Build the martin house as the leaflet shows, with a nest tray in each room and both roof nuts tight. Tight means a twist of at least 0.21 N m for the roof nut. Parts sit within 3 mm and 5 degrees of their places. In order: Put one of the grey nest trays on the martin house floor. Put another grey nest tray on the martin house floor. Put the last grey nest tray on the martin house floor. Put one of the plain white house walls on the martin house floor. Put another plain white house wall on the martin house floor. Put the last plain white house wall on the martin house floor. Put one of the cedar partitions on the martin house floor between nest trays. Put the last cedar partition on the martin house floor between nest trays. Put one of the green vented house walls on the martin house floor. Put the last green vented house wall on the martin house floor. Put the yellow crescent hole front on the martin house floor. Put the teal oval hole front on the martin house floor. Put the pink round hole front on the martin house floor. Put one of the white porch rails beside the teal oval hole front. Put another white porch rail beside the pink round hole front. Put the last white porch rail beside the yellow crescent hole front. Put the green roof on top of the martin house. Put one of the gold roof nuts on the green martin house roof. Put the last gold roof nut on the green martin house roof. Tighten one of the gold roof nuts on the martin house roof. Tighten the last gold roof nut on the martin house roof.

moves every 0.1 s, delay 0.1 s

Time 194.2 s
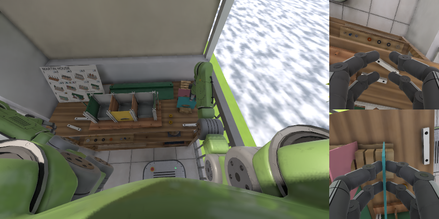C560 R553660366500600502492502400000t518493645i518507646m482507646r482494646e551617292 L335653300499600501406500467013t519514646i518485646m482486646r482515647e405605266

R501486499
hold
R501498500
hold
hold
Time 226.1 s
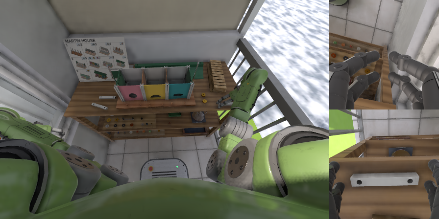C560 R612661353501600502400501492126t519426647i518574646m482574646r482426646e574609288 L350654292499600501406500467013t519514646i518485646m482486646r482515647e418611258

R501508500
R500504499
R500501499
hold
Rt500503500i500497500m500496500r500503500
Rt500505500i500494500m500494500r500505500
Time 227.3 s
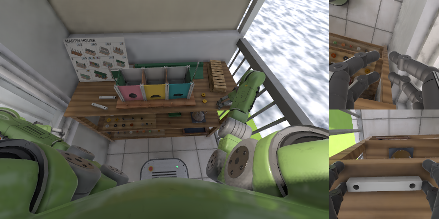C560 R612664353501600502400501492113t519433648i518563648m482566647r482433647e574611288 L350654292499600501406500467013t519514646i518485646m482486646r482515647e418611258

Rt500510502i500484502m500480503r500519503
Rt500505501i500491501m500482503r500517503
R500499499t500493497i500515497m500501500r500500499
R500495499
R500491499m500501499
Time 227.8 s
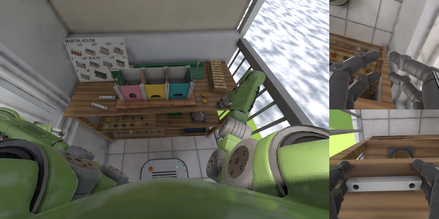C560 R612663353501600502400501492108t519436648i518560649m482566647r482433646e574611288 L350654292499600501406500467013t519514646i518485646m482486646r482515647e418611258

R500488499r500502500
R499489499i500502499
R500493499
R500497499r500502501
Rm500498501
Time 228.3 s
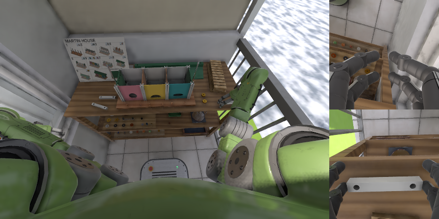C560 R612659353501600502400501492115t519434647i518566647m482567646r482433646e574609288 L350654292499600501406500467013t519514646i518485646m482486646r482515647e419611258

hold
R500499499r500503501
R497494499m500497501
R493490499
R484488499
R474488499m500496501
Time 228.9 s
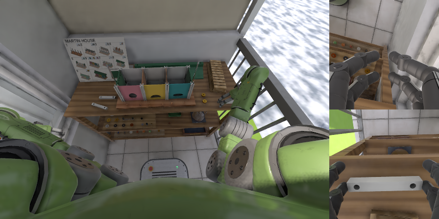C560 R610656353501600502400502492115t519434647i518566647m482567646r482434647e572608287 L350654292499600501406500467013t519514646i518485646m482486646r482515647e418611258

R465489499
R457492498
R450494498499501500500
R446494499m500496501
R445494499r500503501
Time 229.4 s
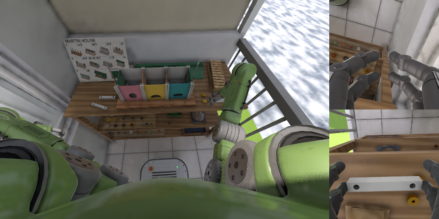C560 R587651353502600502400503493115t519434647i518566647m482567646r482434647e561609283 L350654292499600501406500467013t519514646i518485646m482486646r482515647e419611258

R445493498e481496493 Le500501500
R447493497m500496501
R448493497r500504501
R447495498499500502500
R447498499
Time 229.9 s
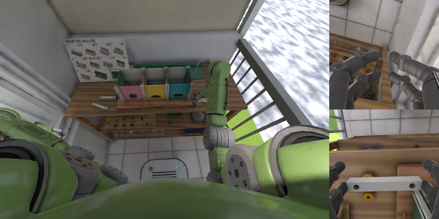C560 R558648352503600501400503493115t519434647i518566647m482566646r482433647e551609279 L350655292499600501406500467013t519514646i518485646m482486646r482515647e419612258

R448501500e484499502 Le500501500
R450503500m500495502
R456504500r500505501
R463505500499500501500m500495501
R474505501
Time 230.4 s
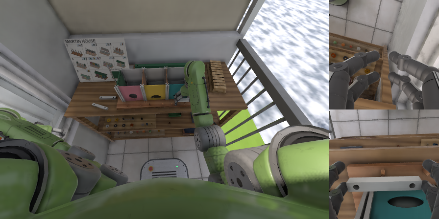C560 R533650352502600500400502493115t519434647i518566647m482566647r482433647e545610281 L350655292499600501406500467013t519514646i518485646m482486646r482515647e419613258

R484504501
R493502500
hold
R501499499
hold
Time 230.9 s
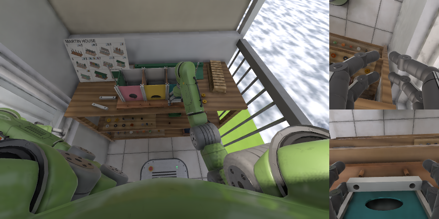C560 R524651352501600499400501493115t519434647i518566647m482566647r482434646e542611282 L351655292499600501406500467013t519514646i518485646m482486646r482515647e419613258

Rr500505501
hold
hold
R502500499r500506501
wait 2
R501499499
hold
R501500498
R502502497m500494501
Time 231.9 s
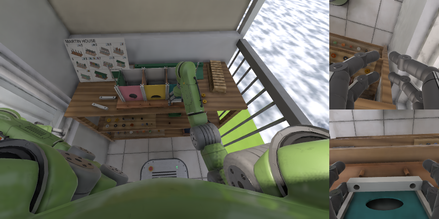C560 R525651352501600499400501493115t519434647i518566647m482566646r482434646e542611282 L350655292499600501406500467013t519514646i518485646m482486646r482515647e419613258

R502503497499500500500
R501503498
R501504499m500494502
R501505499
R501506499
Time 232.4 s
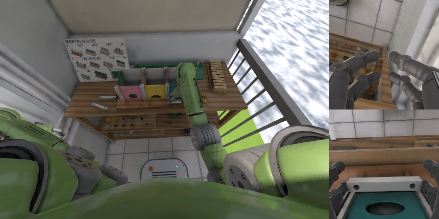C560 R525653352501600498400501493115t519434647i518566647m482566646r482434646e542612282 L350655292499600501406500467013t519514646i518485646m482486646r482515647e419613258

R501507499
R501507499r500506502
R501507500
R501508500
R501507499m500493502
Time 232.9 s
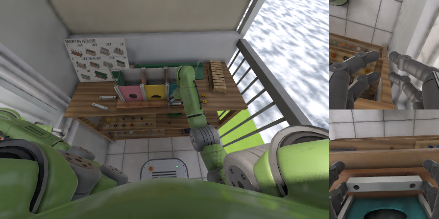C560 R525658352501600498400501493115t519434647i518566647m482566647r482434647e542615282 L350655292499600501406500467013t519514646i518485646m482486646r482515647e419613258

R501504499
R501501499
R501500499m500493501
hold
hold
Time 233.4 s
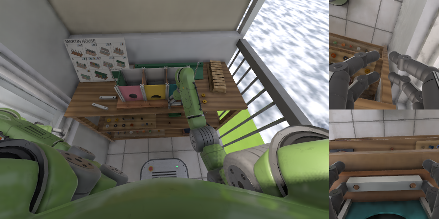C560 R525659352501600499400501493115t519434647i518566647m482566647r482434647e542616281 L351655292499600501406500467013t519514646i518485646m482486646r482515647e419613258

Rt500496500i500504500m500497502r500502502
Rt500492500i500508500m500503502r500496502
Rm500504502r500495502
Rm500504501r500495500
Ri500501500m500504499r500497499
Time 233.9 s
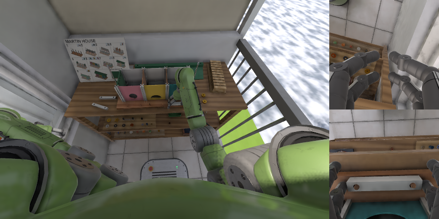C560 R525660352501600498400501493126t519427647i518573647m482569648r482429648e542616281 L351655292499600501406500467013t519514646i518485646m482486646r482515647e419613258

Rr500498498
R501499499
Rr500499499
Rm500501499
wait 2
R501492499 L505499506500502500500t500504500i500496500m500496500r500504500
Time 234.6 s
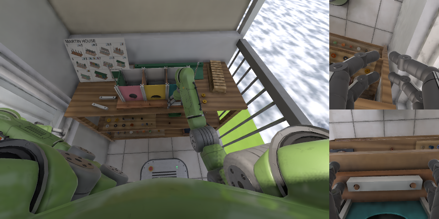C560 R525659352501600498400501493126t519426647i518574646m482573647r482426647e542616281 L350655292499600501406500467013t519514646i518485646m482486646r482515647e419613258

R502484499 L509499514500505500500t500510500i500491500m500491500r500509500
R502481499 L514500523500507500500t500514500i500486500m500486500r500514500
R503483499 L518502530500509500500t500517500i500483500m500483500r500517500
R508487497 L522503537500512500500t500517500i500482500m500481500r500518500
R513491495 L525502541501513500500t500517500i500481500m500481500r500519500
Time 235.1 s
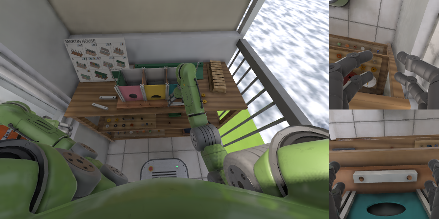C560 R526652351501600499400501493126t519426647i518574646m482574646r482426647e542612282 L356656302500600501403500477041t519529646i518472647m482472647r482528647e420613262

R521494491501499500500 L526501542501513500500t500517500i500481500m500481500r500519500
R529497488 L525500542501513500500t500517500i500481500m500482500r500519499
R532500486501500500500 L525501541501513500500t500517500i500482500m500482500r500518499
R530503486 L525502542501514500500t500517500i500482500m500482500r500518500
R523503490501500499500 L524502542501514500500t500515501i500483500m500482500r500517500
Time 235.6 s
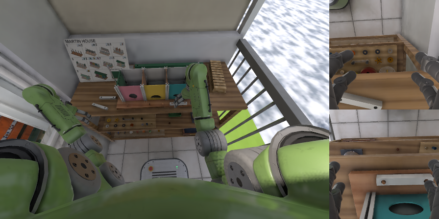C560 R539650346501600501400501492126t519426647i518574646m482574646r482426647e548611273 L371657328500600501400500504103t519560647i518441647m482441647r482559647e423613274

R515501494 L523501540501513500500t500509501
R507500496 L520502534501511500500t500505500
L518502528501509500500t500504499i500499500
L514500520501507500500t500502499
L509500513501504500500
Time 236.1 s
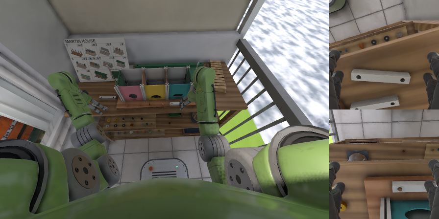C560 R544651343502600501400502492126t519426647i518574646m482574646r482426647e549612271 L381659346500600501403500524126t519573647i518426647m482425647r482574647e424612282

L505500506501502500500
hold
hold
hold
hold
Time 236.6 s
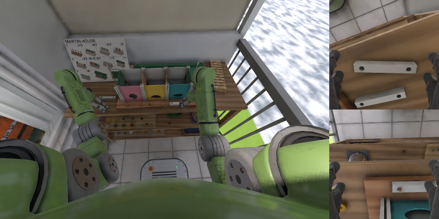C560 R544651344502600501400502492126t519426647i518574646m482574646r482426647e549612271 L384659350500600501404500528126t519574647i518426647m482426647r482574647e425611284

hold
L501498501
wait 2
R501500499
hold
L500500499
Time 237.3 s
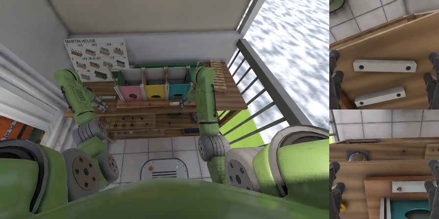C560 R544651344502600501400502492126t519426647i518574646m482574646r482426647e549612271 L384659350500600501404500528126t519574647i518426647m482426647r482574647e425611284

L500503500
L499507500
L500510500
L501511500
L501510500
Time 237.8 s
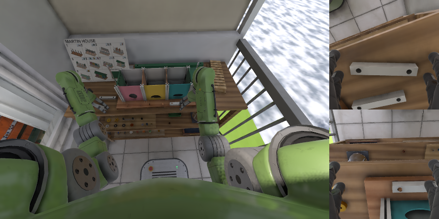C560 R544651344502600501400502492126t519426647i518574646m482574646r482426647e549612271 L383663350500600501404500528126t519574647i518426647m482426647r482574647e425613285

L500507499
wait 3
Lt500495500i500505500m500505500r500495500
hold
Lt500495500r500496500
Lt500496500i500503499m500503499r500497499
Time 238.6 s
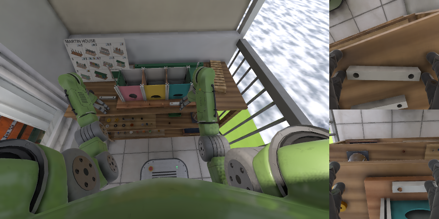C560 R544651343502600501400502492126t519426647i518574646m482574646r482426647e549612271 L383665350500600501404500528121t519569647i518431647m482431647r482568647e425614284

Lt500498500i500501500m500501500r500499500
Lt500495501i500509502m500509502r500491502
Lt500489503i500520504m500520504r500480504
Lt500485503i500526503m500526504r500473503
Lt500490502i500516502m500522503r500477503
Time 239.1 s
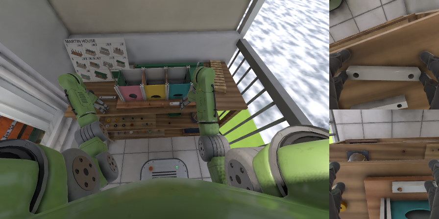C560 R544651344502600501400502492126t519426647i518574646m482574646r482426647e549612271 L383665350500600501404500528097t519559649i518445650m482434648r482565647e425614284

Lt500510497i500484496m500500499r500501499
hold
Lm500500499r500501499
L501497499t500503499m500501499
L500492499
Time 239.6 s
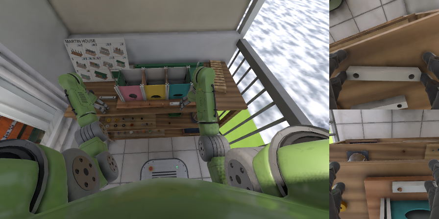C560 R544651343502600501400502492126t519426647i518574646m482574646r482426647e549612271 L383665350500600501404500528115t519566646i518435647m482433646r482567646e425614284

L500488499i500499500m500502500
L500487499r500498500
L500490499
L501495499m500502501r500498501
L501498500r500498501
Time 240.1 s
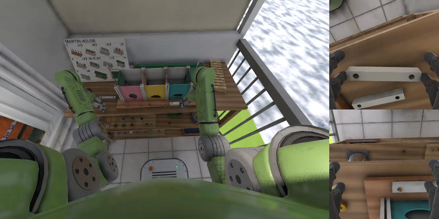C560 R544651344502600501400502492126t519426647i518574646m482574646r482426647e549612271 L383660350500600501404500528116t519566646i518434646m482433646r482567646e424612285

Lm500503501
Lm500503501r500497501
L501498499
L503493499
L507488499500499500500m500503501r500497501
L515486498500497500500
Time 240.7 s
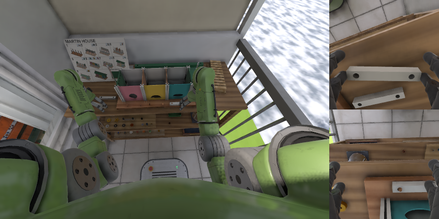C560 R544651343502600501400502492126t519426647i518574646m482574646r482426647e549612271 L384658351500600502404500528116t519566646i518434646m482433646r482567646e425611285

L525486496499496500500r500496501
L536485496499494500500
L545486497500492500500
L550487497499492500500m500504501
L553489497499492499500
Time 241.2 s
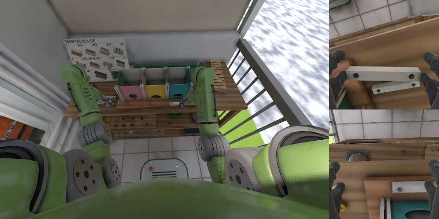C560 R544651343502600501400502492126t519426647i518574646m482574646r482426647e549612271 L398652349499600502402499519116t519566646i518434646m482433646r482567646e432611281

L553492498499491499500r500496501
L553495498499491499500
L552499499499491500500m500504502
L551504501498491500500
L546506502498492499500r500495501
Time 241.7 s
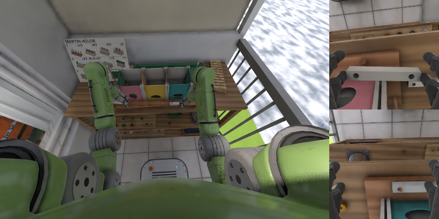C560 R544651344502600501400502492126t519426647i518574646m482574646r482426647e548612271 L426648349499600500400499502116t519566646i518434646m482433646r482566646e444611277

L538506502499494499500m500505501
L528505501500496499500
R500499499 L519504499500497499500
L509502499
L503501499
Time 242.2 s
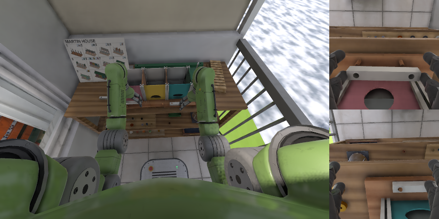C560 R544651344502600501400502492126t519426647i518574646m482574646r482426647e548612271 L444651349499600498400499492116t519566646i518434646m482434647r482566646e449613277

Lr500495502
L500499499
hold
L500501498
L501503498m500505500
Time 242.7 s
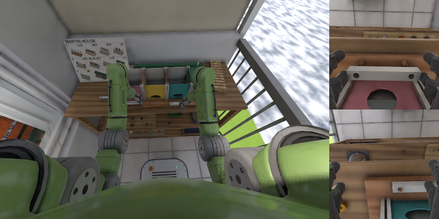C560 R544651344502600501400502492126t519426647i518574646m482574646r482426647e548612271 L445652349500600498400499491116t519566646i518434646m482434647r482566647e450614277

L502504498r500495501e500501499
L502504499e500500499
L501505500r500494501e500502500
L500506500e500503500
L500507500m500506502e500503500
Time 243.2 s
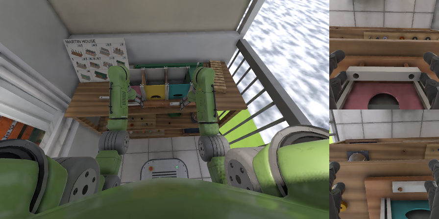C560 R544651344502600501400502492126t519426647i518574646m482574646r482426647e548612271 L446655349500600498400499491116t519566646i518434646m482434646r482566647e450615277

L500507499e500502498
L500507499r500495501e500502498
L500507499e500503499
L500507499e500503499
L500505500r500494501e500501499
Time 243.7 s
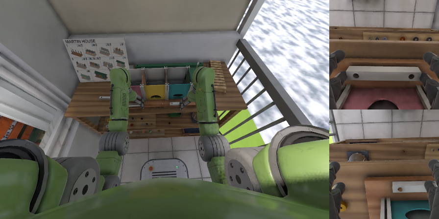C560 R544651344502600501400502492126t519426647i518574646m482574646r482426647e548612271 L446659349500600498400499491116t519566646i518434646m482434646r482566647e450616276

hold
L500500499
L500500499r500494501
hold
Lm500507502
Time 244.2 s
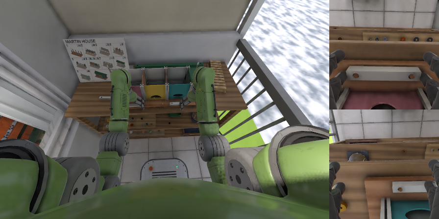C560 R544651344502600501400502492126t519426647i518574646m482574646r482426647e548612271 L446660349500600498400500491116t519566646i518434646m482434646r482566646e450616276

hold
Lt500501500i500499500m500506502r500495501
Lt500506500i500494500m500499502r500501502
L500498500t500507500i500492500m500496502r500504502
Lt500506500m500495501r500505501
L500499499m500495499r500505500
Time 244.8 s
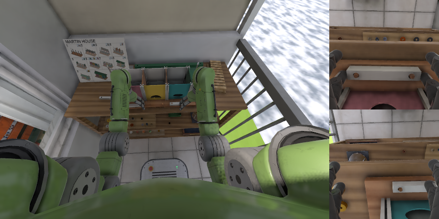C560 R544651344502600501400502492126t519426647i518574646m482574646r482426647e548612271 L446660350500600498400500491126t519571646i518428646m482431648r482569647e450616276

Lr500503499
hold
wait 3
L500491499
L499481499501499500500
L497474499
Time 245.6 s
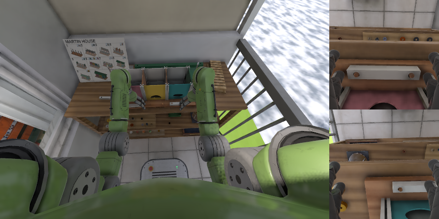C560 R544651344502600501400502492126t519426647i518574646m482574646r482426647e548612271 L446659349500600498400499491126t519574646i518426646m482427647r482573647e450615276

L494470499503499500500t500496500i500503500m500502500r500497500
L488464498508496500500t500491500i500509500m500508500r500492500
L482460496511494500500t500488500i500512500m500511500r500488500
L476459495513492500500t500489500i500512500m500510499r500489500e494490485
L471460496514490500500t500492500i500511500m500510499r500489500e493494487
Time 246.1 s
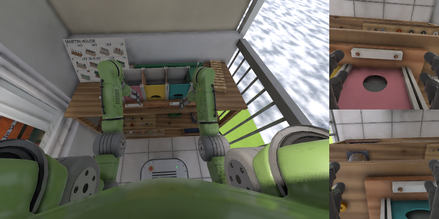C560 R544651344502600501400502492126t519426647i518574646m482574646r482426647e548612271 L441641349499600510401501486114t519565647i518435647m482435647r482565647e448609272

L468465498513488499500t500495500i500512500m500510500r500489500e491497493
L468471501510486497500t500496500i500512500m500511500r500489500
L470476505507484496500t500495500i500512500m500512500r500489500
L472482508504483495500t500493500i500512500m500511500r500489500
L473488510502483495500t500492500i500512500m500512500r500489500
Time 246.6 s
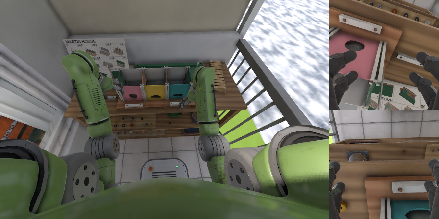C560 R544651344502600501400502492126t519426647i518574646m482574646r482426647e548612271 L424623350498595531408510463086t519555647i518453647m482451647r482548647e443606270

L474491510501483495500t500491500i500512500m500512500r500489500
L476496509500482494500t500491500i500512500m500512500r500488500
L478500509500482494500t500491500i500512500m500512500r500488500e489495513
L480504509499483495500t500490500i500512500m500512500r500487500
L481508509499483495500t500488500i500505500m500507500r500494500
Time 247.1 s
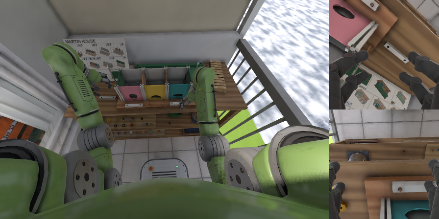C560 R544651344502600501400502492126t519426647i518574646m482574646r482426647e549612271 L410620355499595531426520435054t519541647i518470647m482469647r482531647e436603278

L484514509499483495500t500488500i500505500m500506500r500494500
L486520509499483495500t500488500m500504500
L487526509499482495500t500497499i500508498m500507498r500492498
L488530510499482495500t500491497i500517494m500517494r500483494
L489532511499483496500t500498500i500501500m500502500r500498500
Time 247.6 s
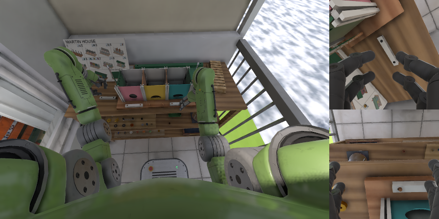C560 R544652344502600501400502492126t519426647i518574646m482574646r482426647e549612271 L401630360499596527454523414028t519524647i518480646m482479646r482521647e431608284

L490532513499483496500t500493499i500505499m500506499r500494499
L491534513498482496500t500501502i500491503m500491503r500509503
L491535513498482496500t500501501
L493532512499485497500
L495527511500487498500
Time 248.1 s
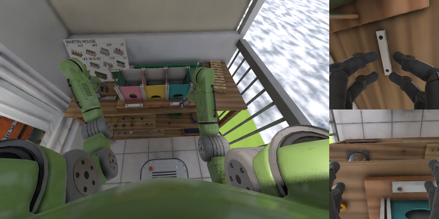C560 R544652344502600501400502492126t519426647i518574646m482574646r482426647e549612271 L396649367499598522487522403022t519520647i518482646m482482646r482518646e428616290

L497519508500490498500m500499500
L498512505500494499500i500499500
L499505502501497500500
L501501500
hold
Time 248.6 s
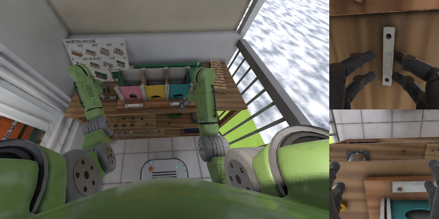C560 R544652343502600501400502492126t519426647i518574646m482574646r482426647e549612271 L394659371499598521503521402026t519521647i518479647m482479647r482521647e427618292

hold
L500504498
L499510498
L499513498
L500513498500500500500
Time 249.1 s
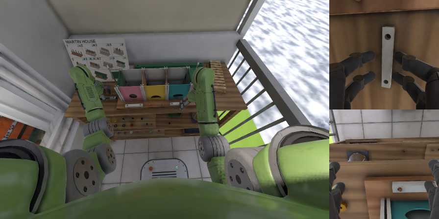C560 R544652343502600501400502492126t519426647i518574646m482574646r482426647e549612271 L393661370499598521503521402026t519521647i518479647m482479647r482521647e427619291

L500511498
L500508499
L500504500
hold
hold
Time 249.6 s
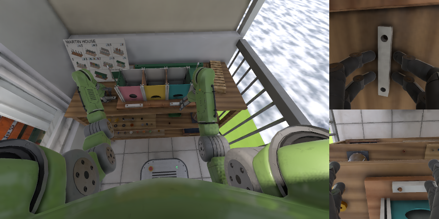C560 R544651344502600501400502492126t519426647i518574646m482574646r482426647e549612271 L393667370499598521503521402025t519521646i518479647m482479647r482521647e427620291

Lt500498500i500503500m500503500r500497500
Lt500495500i500505500m500505500r500495500
Lr500495500
Lt500498500i500502500m500502500r500499500
L500499499t500493498i500511496m500511496r500489496
L501495499t500488495i500520492m500519492r500481492
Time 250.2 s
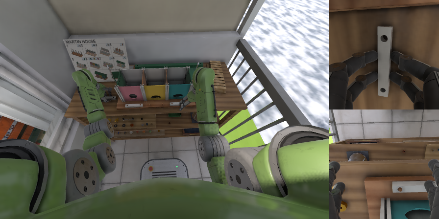C560 R544652344502600501400502492126t519426647i518574646m482574646r482426647e549612271 L393667370499598521503521402017t519516646i518483647m482483647r482516647e427620291

L501490499t500487494i500520491m500520491r500479491
L501488498t500488495i500516493m500516493r500482492
L501488498t500490496i500515494m500515494r500483493
L501492498i500514495m500514495
Li500513495m500513495r500484494
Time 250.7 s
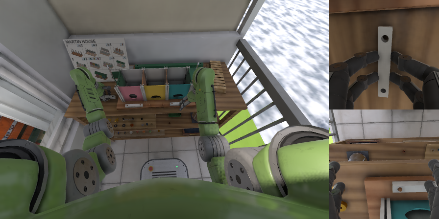C560 R544651343502600501400502492126t519426647i518574646m482574646r482426647e549612271 L393663370499598521503521402013t519515646i518486646m482486645r482515646e427619291

L500499499r500485494
Lt500491496
L501497499i500512495m500512495r500486494
L501490499
L502481500
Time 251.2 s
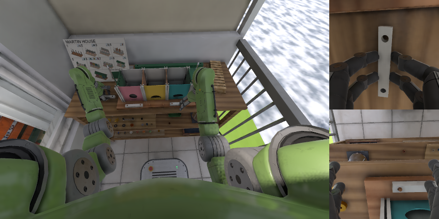C560 R544652343502600501400502492126t519426647i518574646m482574646r482426647e549612271 L393662370499598521503521402013t519515646i518486646m482485646r482515646e427619291

L505469500500498500500
L508459499500496499500
L511451497501495499500
L514447495501494498500t500490496i500513495m500513495r500485494
L518448494502493498500
